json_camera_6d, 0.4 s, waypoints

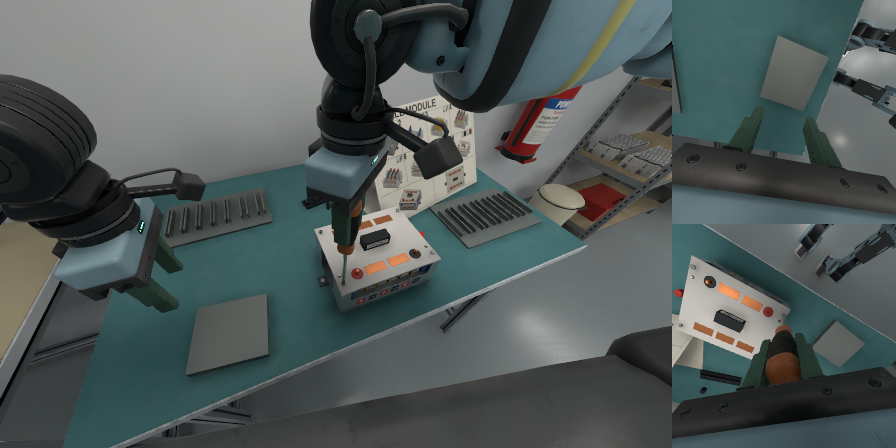R 17 4 307, 0 71 70, -46 62 -63, 29. L -232 83 312, 0 69 72, 35 68 -64, 52. Base. Head -9 47. Camera 477, 0 -68 -73
{"right": {"position": [0.017, 0.004, 0.307], "rotation": [0.888, 0.324, -0.326, -0.460, 0.624, -0.632], "gripper": 0.029}, "left": {"position": [-0.232, 0.083, 0.312], "rotation": [0.936, -0.255, 0.243, 0.353, 0.678, -0.645], "gripper": 0.052}, "base": [0.000, 0.000, 0.000], "head": [-0.151, 0.821]}

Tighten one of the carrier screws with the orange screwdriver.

{"right": {"position": [0.016, 0.009, 0.309], "rotation": [0.158, 0.697, -0.700, -0.987, 0.096, -0.128], "gripper": 0.000}, "left": {"position": [-0.232, 0.083, 0.313], "rotation": [0.936, -0.255, 0.243, 0.353, 0.678, -0.645], "gripper": 0.052}, "base": [0.000, 0.000, 0.000], "head": [-0.151, 0.821]}
